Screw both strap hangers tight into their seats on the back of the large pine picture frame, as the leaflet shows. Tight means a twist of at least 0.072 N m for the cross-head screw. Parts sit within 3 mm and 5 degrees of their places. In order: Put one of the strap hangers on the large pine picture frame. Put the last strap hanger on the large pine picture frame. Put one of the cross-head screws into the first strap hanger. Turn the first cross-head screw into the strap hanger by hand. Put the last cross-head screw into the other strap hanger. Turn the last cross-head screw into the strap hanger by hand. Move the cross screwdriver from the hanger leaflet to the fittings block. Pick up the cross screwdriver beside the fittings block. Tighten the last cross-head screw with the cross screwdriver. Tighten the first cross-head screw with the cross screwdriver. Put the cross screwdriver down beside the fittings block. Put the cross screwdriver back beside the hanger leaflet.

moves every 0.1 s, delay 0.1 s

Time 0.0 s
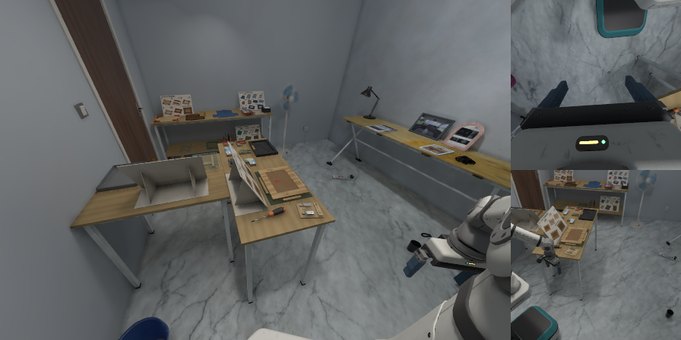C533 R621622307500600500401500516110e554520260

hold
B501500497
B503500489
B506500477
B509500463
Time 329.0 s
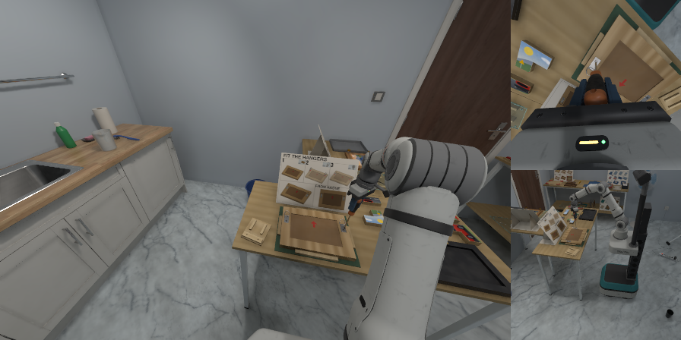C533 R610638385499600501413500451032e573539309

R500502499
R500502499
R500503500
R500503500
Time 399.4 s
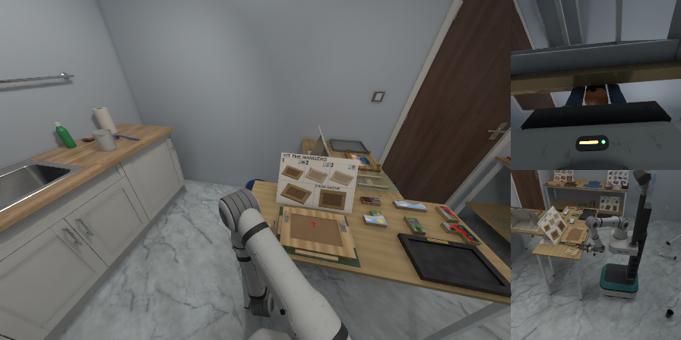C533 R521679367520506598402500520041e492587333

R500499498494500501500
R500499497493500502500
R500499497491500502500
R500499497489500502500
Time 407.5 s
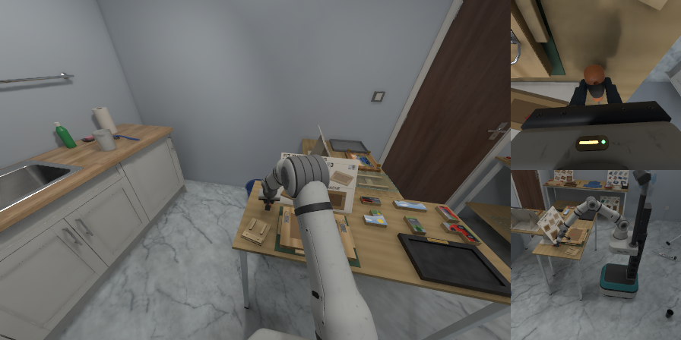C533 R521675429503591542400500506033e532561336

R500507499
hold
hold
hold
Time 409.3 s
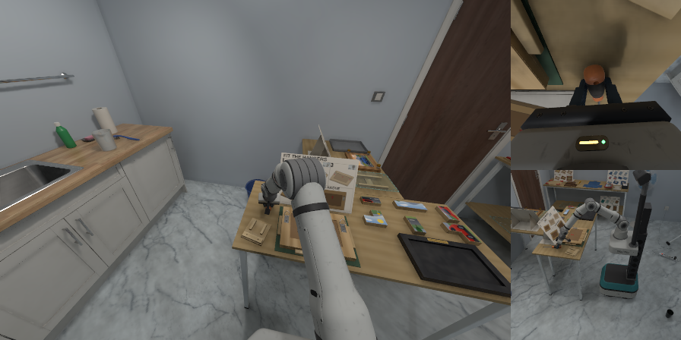C533 R521680429502591542400500506033e532563337

hold
R501501500
R500499500
hold
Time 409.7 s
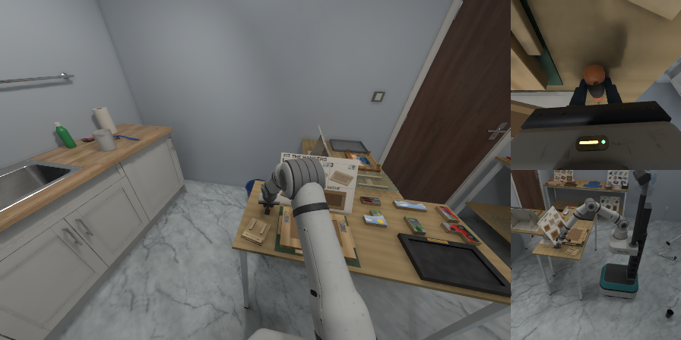C533 R521680429502590543400500506033e532563337

hold
hold
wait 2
R501500500500500500517
hold
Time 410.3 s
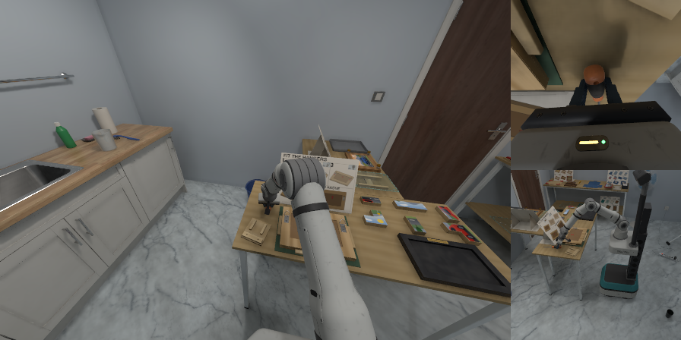C533 R521680429502591542400500506033e532563337

hold
hold
hold
hold
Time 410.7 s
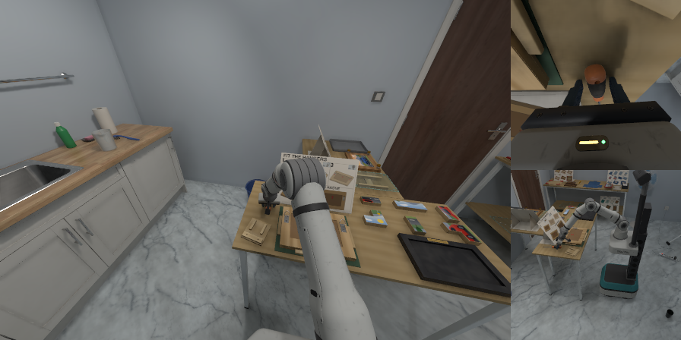C533 R521680429502591542400500506050e532563337

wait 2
R500495498500500500504
R500490496
R500484494
R501480491
R500476488
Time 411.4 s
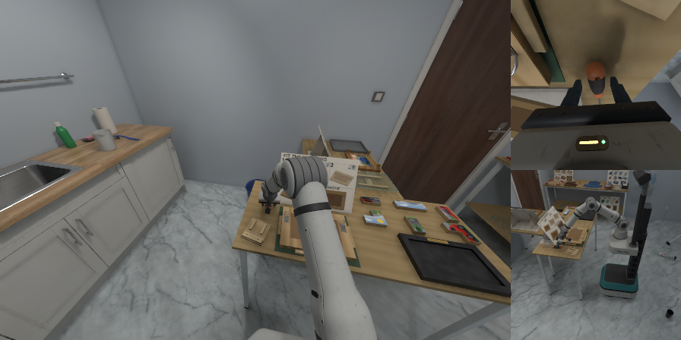C533 R521675427502590542400500506054e532559334

R501473486499500500519
R505473484496500500500
R511475483492500500520
R515479482490501501500
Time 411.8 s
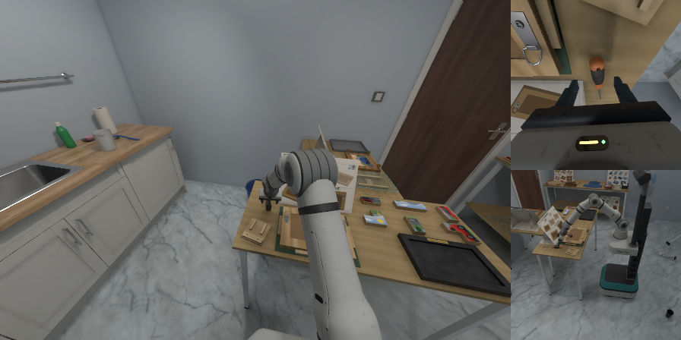C533 R523665421503592539400500506076e535550327

R518483481490501501506
R521488479492502501500
R523491477493502501503
R523492477494502501500
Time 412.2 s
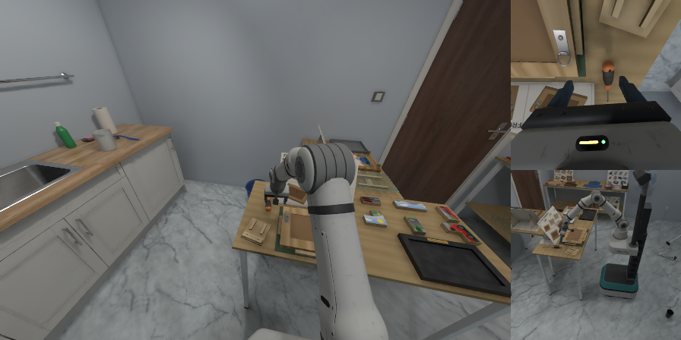C533 R530658413502596527400500508089e539545322

R523493477494502501505
R524493476494503500500
R524492476494503500504
R524491477494503501500
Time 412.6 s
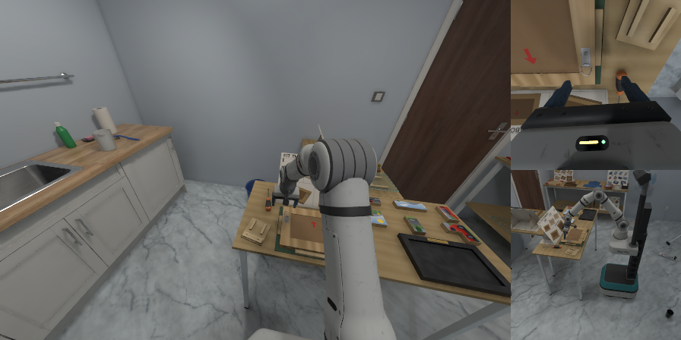C533 R540655403502598519401500512098e544541317

R524490478494502501503
R524491479494502501500
R524492480494502500505
R524493480494503500500
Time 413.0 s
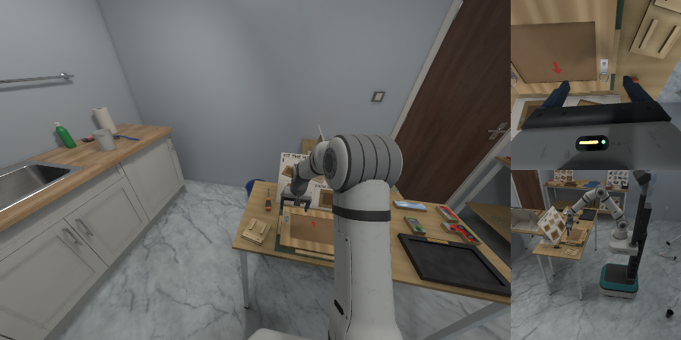C533 R551651394501599511401499515106e549537313

R524493481494503500500
R521494482495502501500
R517495484496502501503
R512496487497501500500
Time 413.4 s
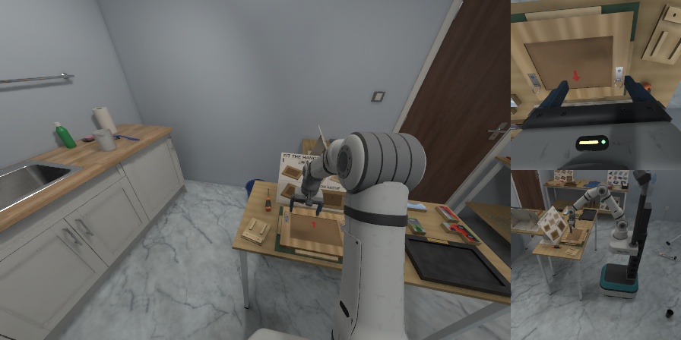C533 R560649386500600504402499518109e553535309

R509496491497501500500
R505497495
hold
hold
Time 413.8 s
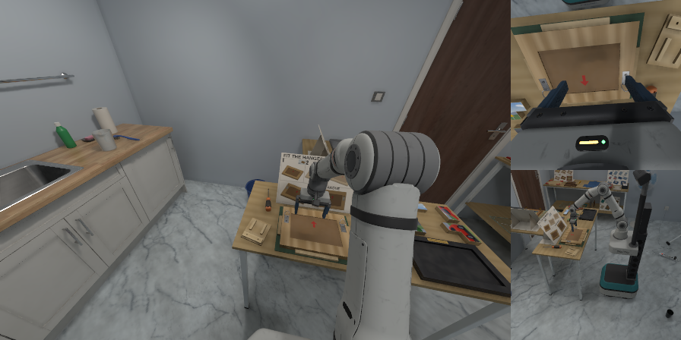C533 R563647383500600500402500520109e554534308

hold
hold
hold
hold
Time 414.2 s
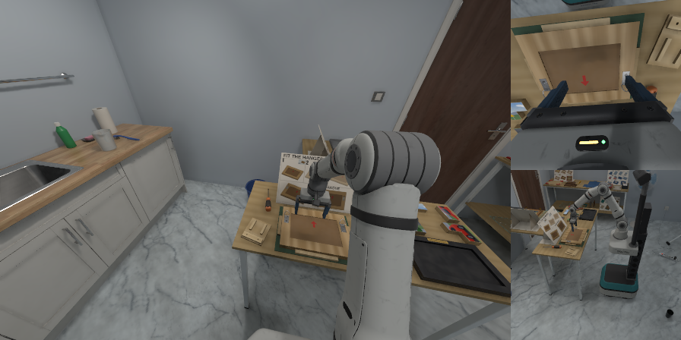C533 R563647383500600500402500520109e554535308

hold
hold
hold
hold
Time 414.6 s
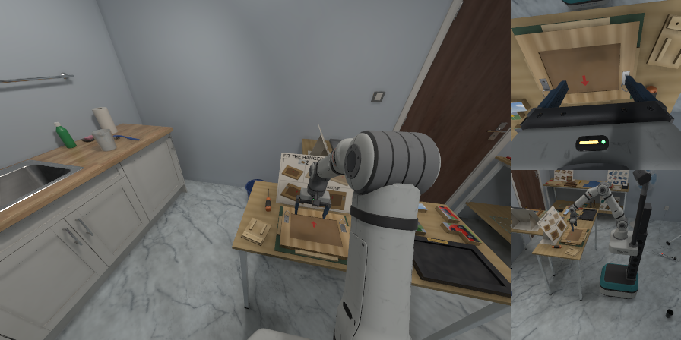C533 R563647383500600500402500520109e554535308

done
